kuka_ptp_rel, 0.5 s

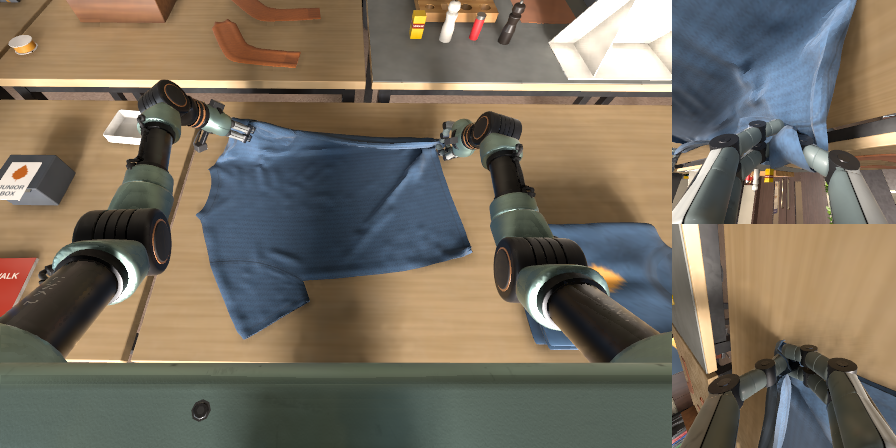R joints 37 9 52 22 -51 155, 749 -296 826, 63 13 -77, -74 -19 -64, 0, tips 0 -4 141, 12 6 144, -12 9 145. L joints 45 10 46 39 -65 -146, 748 238 873, 50 -42 -76, 66 75 2, 0, tips 0 5 142, 12 -8 145, -12 -7 145. Torso joints 726. Base. Head 0 60. Camera 122 0 1470, 49 0 -87, 0 -100 0

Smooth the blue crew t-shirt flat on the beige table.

R: PTP_REL {A1 -0.26, A2 -0.11, A3 0.01, A4 -0.06, A5 0.28, A6 0.00}
L: PTP_REL {A1 5.19, A2 1.33, A3 -13.54, A4 6.15, A5 -2.72, A6 3.65}
